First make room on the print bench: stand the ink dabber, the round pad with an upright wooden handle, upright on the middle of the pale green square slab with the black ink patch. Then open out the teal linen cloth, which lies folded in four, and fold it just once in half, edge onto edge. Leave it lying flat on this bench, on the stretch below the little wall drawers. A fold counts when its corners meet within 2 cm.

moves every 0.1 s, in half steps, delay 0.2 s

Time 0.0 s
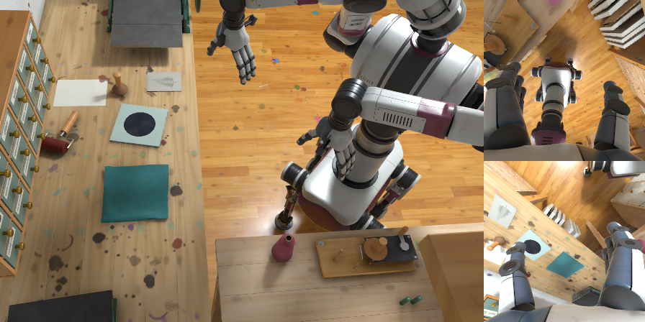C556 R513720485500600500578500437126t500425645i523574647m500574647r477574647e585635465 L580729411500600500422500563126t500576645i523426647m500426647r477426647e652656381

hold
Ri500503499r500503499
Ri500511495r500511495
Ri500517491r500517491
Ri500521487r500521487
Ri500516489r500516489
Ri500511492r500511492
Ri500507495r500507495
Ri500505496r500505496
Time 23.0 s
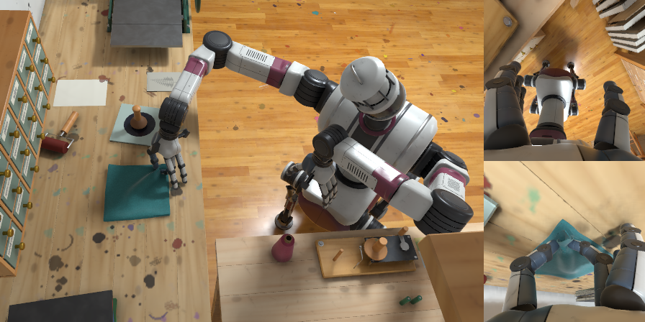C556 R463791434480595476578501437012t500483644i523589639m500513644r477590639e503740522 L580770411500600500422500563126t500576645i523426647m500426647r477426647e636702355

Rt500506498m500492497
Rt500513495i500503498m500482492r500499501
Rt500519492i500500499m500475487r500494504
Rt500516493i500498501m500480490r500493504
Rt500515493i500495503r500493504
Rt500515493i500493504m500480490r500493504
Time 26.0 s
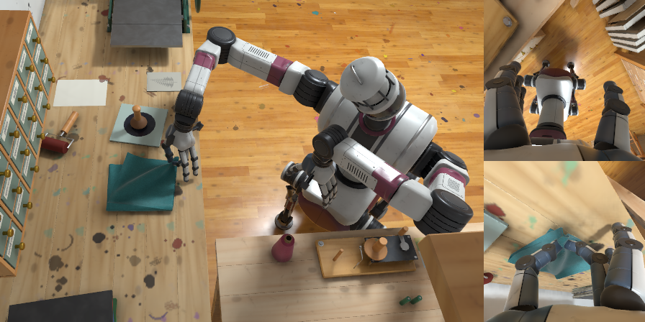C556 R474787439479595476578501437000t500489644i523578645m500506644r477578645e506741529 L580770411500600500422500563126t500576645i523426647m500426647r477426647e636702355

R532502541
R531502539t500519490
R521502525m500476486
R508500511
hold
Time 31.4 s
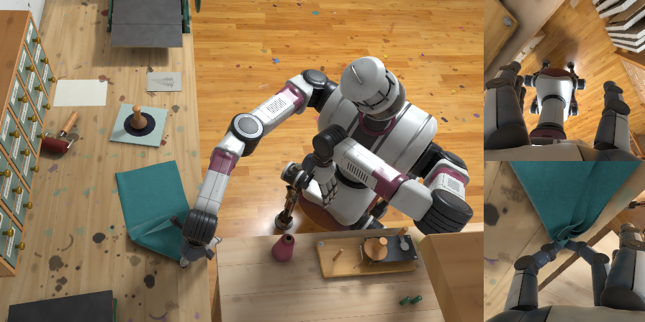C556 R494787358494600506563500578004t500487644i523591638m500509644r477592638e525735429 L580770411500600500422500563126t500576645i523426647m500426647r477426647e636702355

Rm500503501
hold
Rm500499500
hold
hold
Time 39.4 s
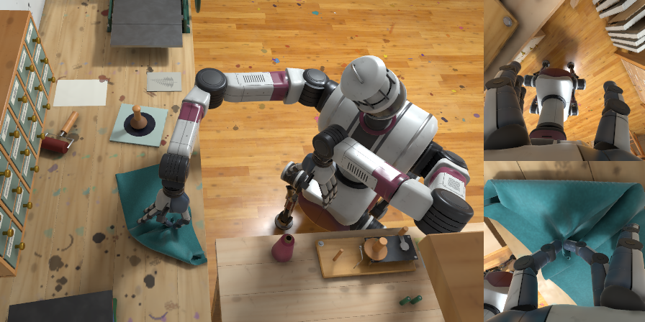C556 R477791384495597475403502524000t500488643i523592638m500505643r477590639e499739476 L580770411500600500422500562126t500576645i523426647m500426647r477426647e636702355

Rt500507498m500492497
Rt500505498i500502498m500495498
Rt500503499m500497500
Rt500502499i500504497m500499500r500505496
Rt500501500i500508495m500500501r500507495
Rt500503500i500510493m500498500r500510493
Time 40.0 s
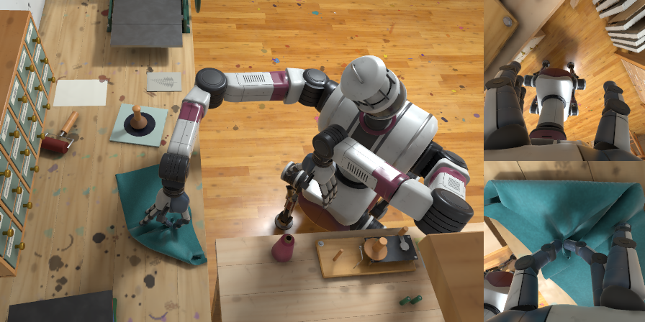C556 R477791384495597475403502524000t500488644i523584643m500506644r477585643e499738476 L580770411500600500422500563126t500576645i523426647m500426647r477426647e636702355

Rt500509497m500489495
Rt500516493m500478488r500507495
Rt500519490i500502499m500474484r500502498
Rt500519490i500501500r500500499
Ri500499500r500499500
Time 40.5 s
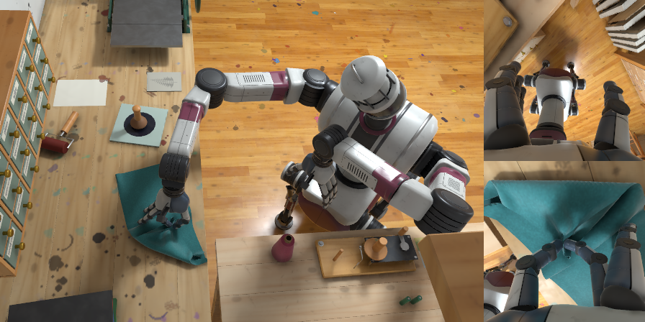C556 R477791384495597475403502524000t500489644i523590639m500506645r477590639e499738476 L580770411500600500422500563126t500576645i523426647m500426647r477426647e636702355

hold
hold
hold
R495478491i500504498
R492458483
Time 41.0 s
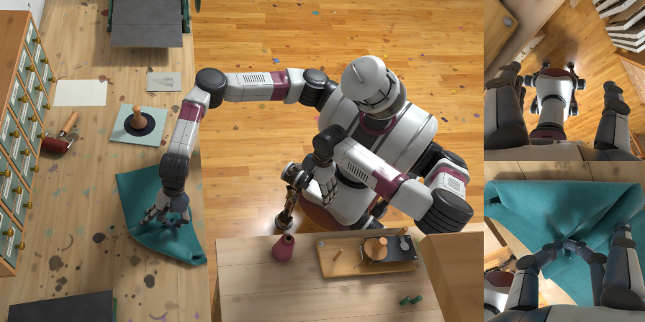C556 R477791384495597475403502524000t500489644i523585643m500506645r477585643e499738476 L580770411500600500422500562126t500576645i523426647m500426647r477426647e636702355

R493448479r500504497
R494456483
R496472489i500499500
hold
Ri500498501
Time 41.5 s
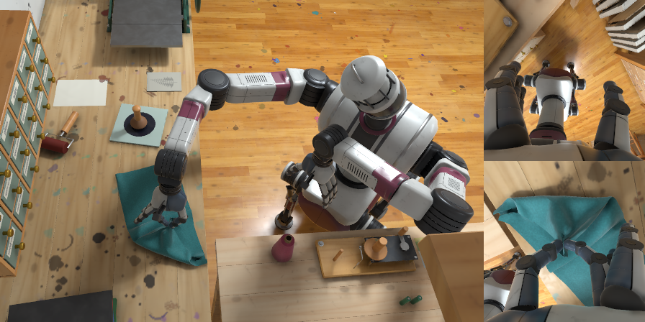C556 R475781380496597475403502524000t500490644i523589640m500506645r477584643e501734471 L580770411500600500422500563126t500576645i523426647m500426647r477426647e636702355

Ri500496502
R499498496i500495503
R491484480495504503500
R482472461493510505500i500497502
R471468437489516506500
R466474418487520508500
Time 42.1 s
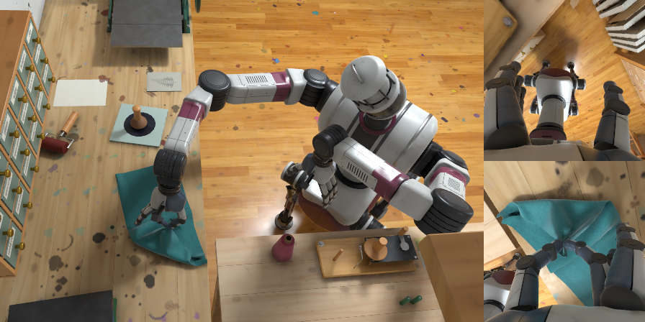C556 R474779378495596474403501525000t500490644i523583643m500506645r477584643e502733468 L580770411500600500422500562126t500576645i523426647m500426647r477426647e636702355

R465490406482522510500i500501499
R468508404478522511500
R472522419480518511500i500501499
R475530434484514510500i500499500
R480538444487512508500i500497501
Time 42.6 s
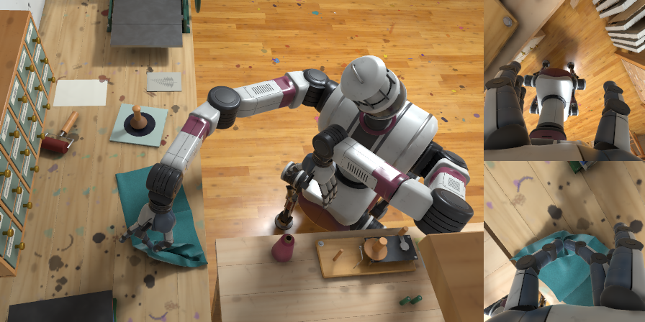C556 R466775358483592464409500541000t500490644i523582644m500506645r477584643e510733449 L580770411500600500422500563126t500576645i523426647m500426647r477426647e636702355

R483546453487510508500i500497501
R484546459489508506500i500497501
R485540465491506507500
R493524479
R497510493498502502500
